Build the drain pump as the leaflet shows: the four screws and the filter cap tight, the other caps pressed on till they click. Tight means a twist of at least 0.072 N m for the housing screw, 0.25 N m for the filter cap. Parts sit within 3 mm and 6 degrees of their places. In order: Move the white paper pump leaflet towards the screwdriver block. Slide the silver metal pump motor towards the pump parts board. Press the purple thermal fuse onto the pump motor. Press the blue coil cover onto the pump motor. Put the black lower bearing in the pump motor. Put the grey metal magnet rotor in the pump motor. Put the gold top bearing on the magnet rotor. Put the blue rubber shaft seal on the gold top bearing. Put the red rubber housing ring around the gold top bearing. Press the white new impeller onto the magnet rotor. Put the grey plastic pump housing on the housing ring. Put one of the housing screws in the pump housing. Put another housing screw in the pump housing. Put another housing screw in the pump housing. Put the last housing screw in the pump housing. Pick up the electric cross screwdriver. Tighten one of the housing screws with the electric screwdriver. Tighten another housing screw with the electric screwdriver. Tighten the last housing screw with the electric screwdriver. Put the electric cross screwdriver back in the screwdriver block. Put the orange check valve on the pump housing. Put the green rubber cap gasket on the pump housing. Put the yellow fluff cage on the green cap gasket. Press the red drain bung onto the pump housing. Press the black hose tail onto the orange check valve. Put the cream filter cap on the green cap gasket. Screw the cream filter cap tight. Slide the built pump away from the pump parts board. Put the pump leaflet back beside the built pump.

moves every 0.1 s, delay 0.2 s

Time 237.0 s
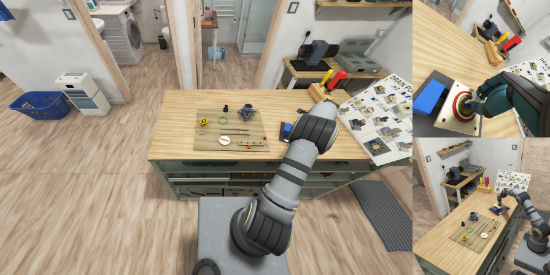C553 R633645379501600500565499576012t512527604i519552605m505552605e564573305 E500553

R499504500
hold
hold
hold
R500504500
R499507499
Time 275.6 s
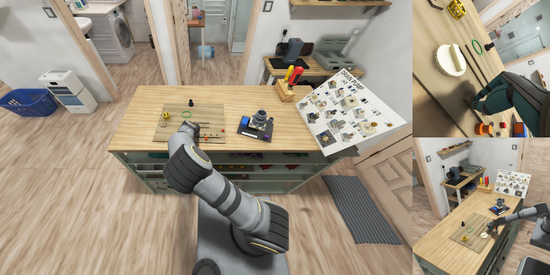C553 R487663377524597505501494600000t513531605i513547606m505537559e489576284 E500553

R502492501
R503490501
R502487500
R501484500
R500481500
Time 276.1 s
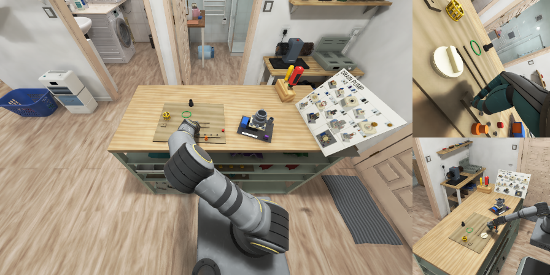C553 R488662377524597505501495600000t513533604i514543605m505537559e490574283 E500553

R500483501
hold
hold
hold
hold
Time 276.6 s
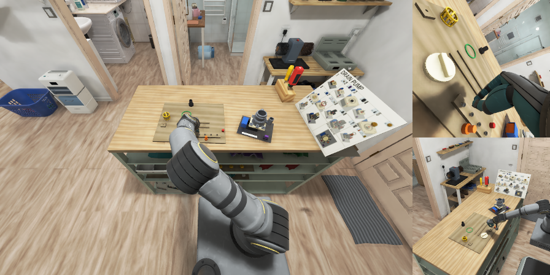C553 R487655377523597505501495600000t513533604i514543605m505537559e492571282 E500553

R502507500t500501500i500499499
R503515499t500498500i499503500m500500502
R503519499t500494500i499508500m500500503
R502518499t500493500i499509500m500500503
R502516499i499506500
R502514500
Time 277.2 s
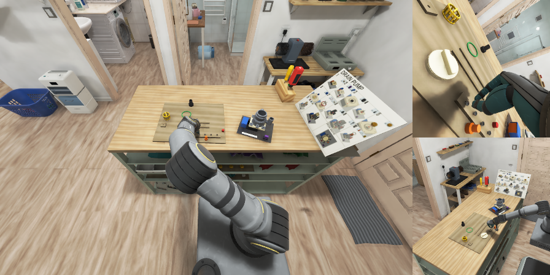C553 R488658377524597505501495600000t513531604i514546605m505537561e491573283 E500553

hold
hold
R501500500
R501500500
hold
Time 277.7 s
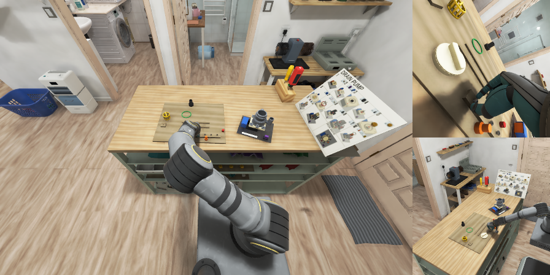C553 R488664377524597505501495600006t513526604i513552605m505537562e489576284 E500553

hold
hold
R501499501
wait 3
Rt500504500i501496500
hold
Ri501495500
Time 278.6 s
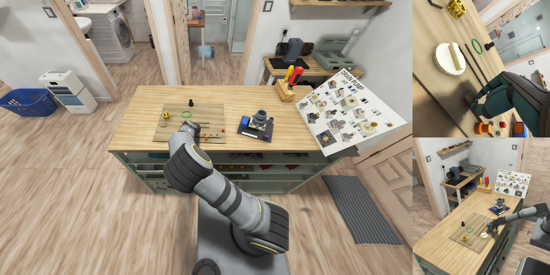C553 R488664377524597505501495600006t513526604i513552605m505537562e489576284 E500553

Rt500503500i500495500
Rt500499500i500499499
Rt500501500i500498499m500500499
Rt500502499m500500498
Rt500504499i500497499
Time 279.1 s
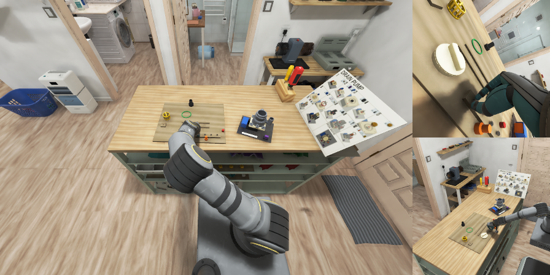C553 R488663377524597505501495600001t513529604i513548606m505537562e489576284 E500553

R502500501m500500498
hold
Rt500502500
hold
R501500500
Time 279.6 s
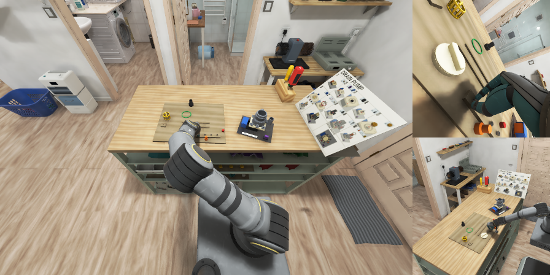C553 R488664377524597505501495600000t513529604i513547605m505537560e489576284 E500553

R501499500
hold
hold
R501499500
hold
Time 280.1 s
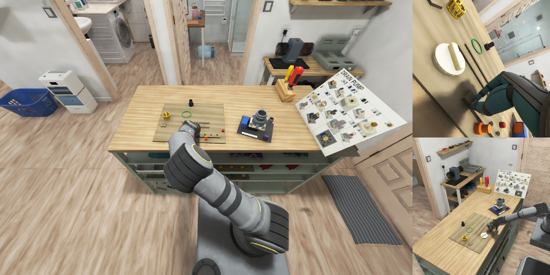C553 R488663377524597505501495600000t513529605i513547605m505537560e489576284 E500553

R501498500
R502498500
R502497500
R502496500
R501494500
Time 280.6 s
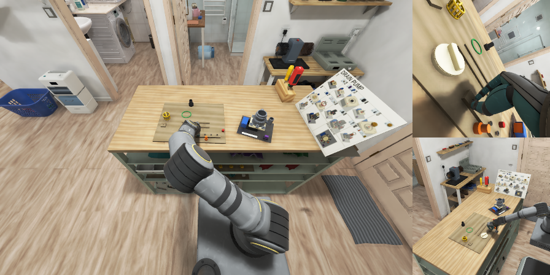C553 R488663377524597505501495600000t513529605i513547605m505537560e489575284 E500553

R501492500t499503499i500499500m500500499
R501489500t500501499i500499500
R501486501
R500484501t500502501i500498501m500500504
R500482501i500498501
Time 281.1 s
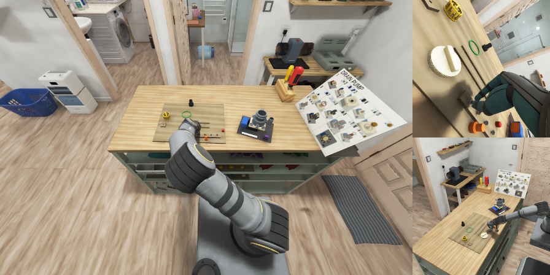C553 R488660377524597505501495600000t513532604i514545605m505537559e490574283 E500553

R501484500t500503501i500497500m500500503
Rt500502500
Rt500504499i501495499m500500499
Rm500500498
Rm500500497
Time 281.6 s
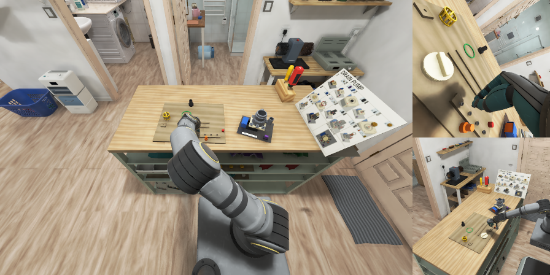C553 R488654377524597505501495600000t513534605i514544606m505537563e492570282 E500553

hold
R501504500t500503499i500497499
R500512500t500498499i499502500m500500501
R500518500t500494500i498509501m500500502
R501520499t500493500i499510500m500500503
R501518499t500494500i499507500
R502517499
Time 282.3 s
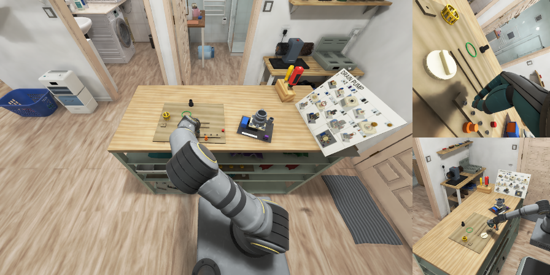C553 R488656377524597505501495600000t512533604i514544606m505537560e491572282 E500553

R501512500
hold
R501502500
hold
hold
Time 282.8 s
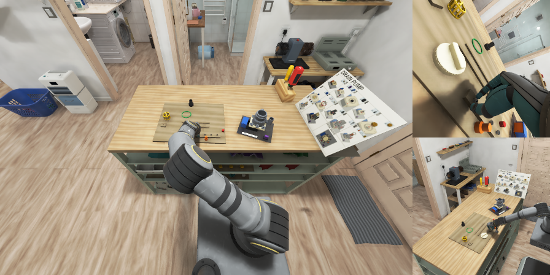C553 R488664377524597505501495600006t512526604i513552606m505537563e489575283 E500553

hold
R502499502i500500499
R502499503
hold
hold
hold
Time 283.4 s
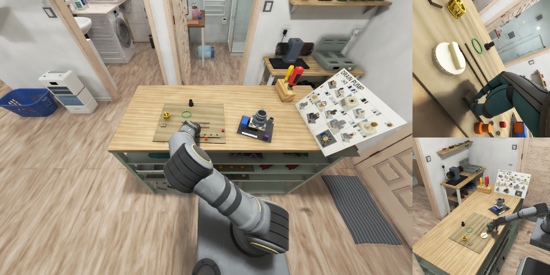C553 R488664377524597505501495600006t513526604i513552605m505537563e489576284 E500553

Rt500503500i500499500
Rt500505500i500497501
hold
Rt500505500i500496500
Rt500499500i501494500
Rt500502499i500497499
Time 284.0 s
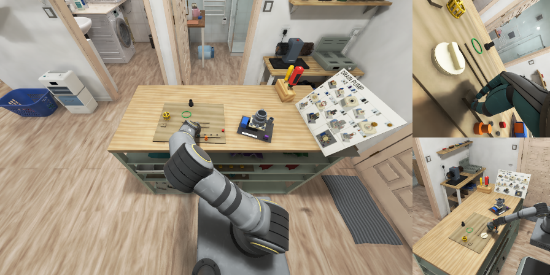C553 R488664377524597505501495600002t512529605i513551606m505537563e489576284 E500553

Rt501503499i501496499m500500498
Ri501497498
Rm500500497
hold
hold
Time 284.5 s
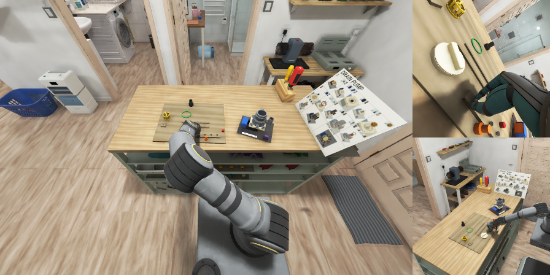C553 R488664377524597505501495600002t513529605i513549606m506537561e489576284 E500553

hold
R500500500
hold
R500499500
hold
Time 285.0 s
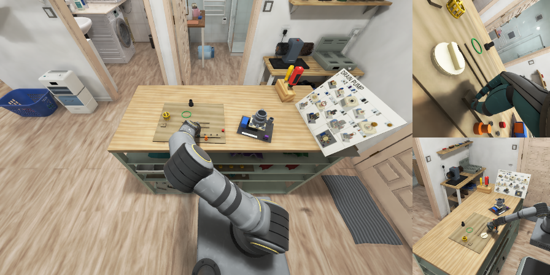C553 R488664377524597505501495600002t513529605i513549605m506537559e489576284 E500553

R501498501
hold
R501498501
hold
hold
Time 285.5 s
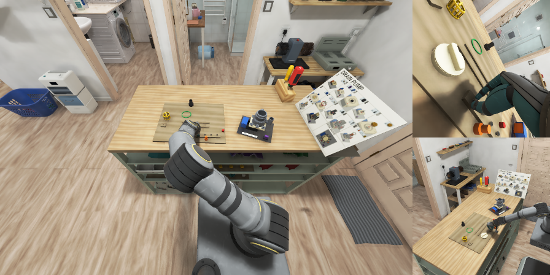C553 R488663377524597505501495600000t513530605i514548605m506537559e489575284 E500553

hold
R501498500
R501496500
R501493500
R501491500
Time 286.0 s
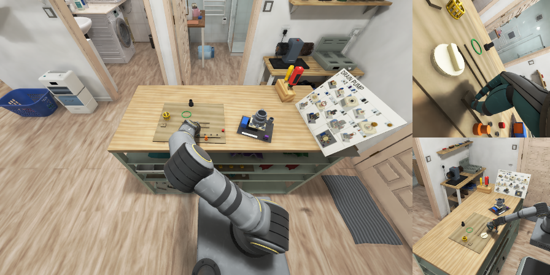C553 R488663378524597505501495600000t513530605i514548605m506537559e489575284 E500553

R501488500
R502486500
R502483500
R501481500
R501486500
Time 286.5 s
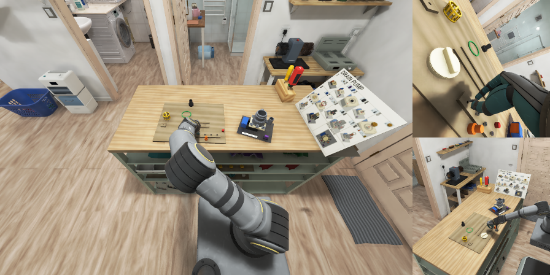C553 R488659377524597505501495600000t513530605i514548605m506537559e491573283 E500553

hold
hold
hold
R510493502
R519487503500501500500
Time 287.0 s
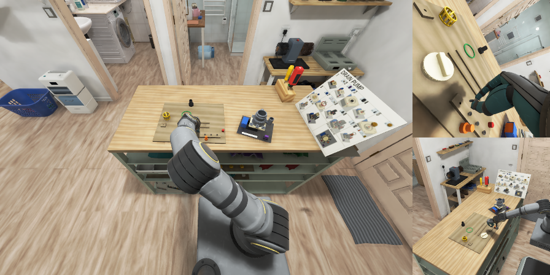C553 R488654377524597505501495600000t513530605i514548605m506537559e492570282 E500553

R528485503500503500500
R529488502501505501500
R524493502503511501500
R518495502504517502500
R513497501505520502500
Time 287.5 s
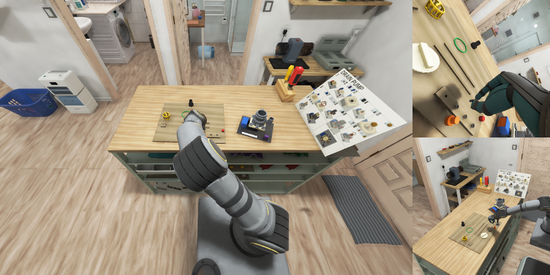C553 R497649378523597505505494600000t513530605i514548605m506537559e496567282 E500553

R511497501505520503500
R511498502505520502500
R511498502504519502500
R513498502504519502500
R513498503504519503500
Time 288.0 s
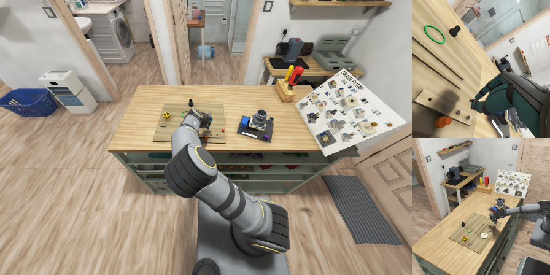C553 R502648379521598505532488594000t513530605i514548605m506537559e491571280 E500553

R515498502505519502500
R515498502505519502500
R517498501505519502500
R518498501504519502500
R520498502504519502500
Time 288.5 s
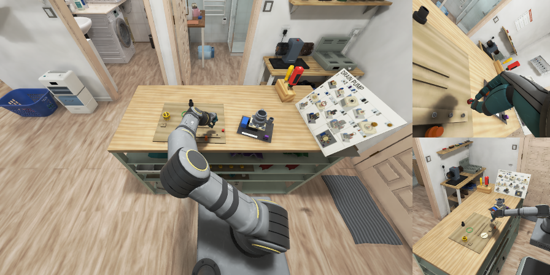C553 R508647379519598506561483578000t513530605i514548605m506537559e487577281 E500553

R520498503504519502500
R521498503504519502500
R521498502504519502500
R522498502505519503500
R521498502505519503500
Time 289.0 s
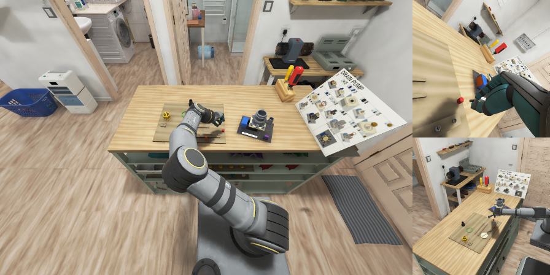C553 R516647380518598507581481555000t513530605i514548605m506537559e486581285 E500553

R522498502505519503500
R522498502504519502500
R523498502504519502500
R522498502504519502500
R521498502504519502500
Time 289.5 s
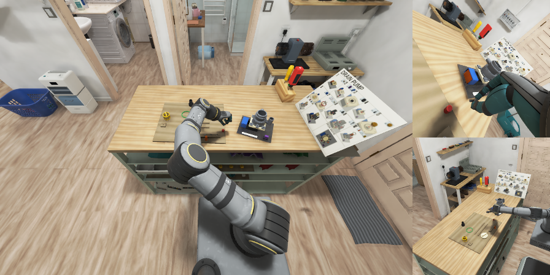C553 R524646381516598509593482531000t513530605i514548605m506537559e487584291 E500553

R520498502504519502500
R521498502504519502500
R521498502505519503500
R520498502505519503500
R519499502504519503500
